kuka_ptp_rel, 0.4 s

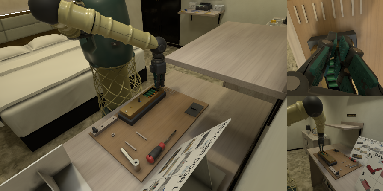R joints 114 13 60 111 -74 -60 0, 600 114 85, -1 0 -100, 100 -5 -1, 8. Torso joints 604. Base. Camera 1304 -265 620, -74 29 -61, 42 90 -9

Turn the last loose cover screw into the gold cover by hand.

PTP_REL {A1 3.84, A2 -1.98, A3 -5.02, A4 -0.81, A5 4.34, A6 5.24, A7 44.13}
GRIP(0.0)
SET_torso({t1 0.9})
